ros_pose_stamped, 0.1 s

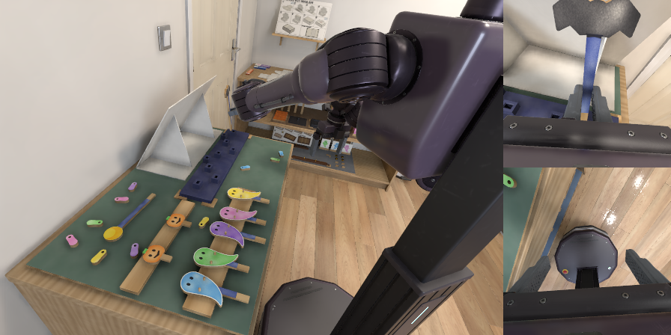R 374 -37 914, 0 0 -100, 0 -100 0, 110. L 674 255 955, 43 78 -46, 90 -43 11, 13. Base. Camera -296 553 1383, 75 -33 -57, -33 -94 11
right_pose: {position: {x: 0.3742, y: -0.0371, z: 0.9143}, orientation: {x: 1.000, y: 0.000, z: -0.001, w: 0.001}}
right_gripper: {position: 0.1100}
left_pose: {position: {x: 0.6735, y: 0.2550, z: 0.9550}, orientation: {x: -0.709, y: -0.479, z: -0.462, w: 0.235}}
left_gripper: {position: 0.0130}
base: {forward: 0.0000, left: 0.0000, turn_left: 0.000}

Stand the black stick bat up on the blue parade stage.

right_pose: {position: {x: 0.3742, y: -0.0373, z: 0.9142}, orientation: {x: 1.000, y: 0.000, z: -0.001, w: 0.000}}
left_pose: {position: {x: 0.6806, y: 0.2632, z: 0.9544}, orientation: {x: -0.718, y: -0.427, z: -0.486, w: 0.256}}
left_gripper: {position: 0.0005}
base: {forward: 0.0001, left: 0.0001, turn_left: 0.000}
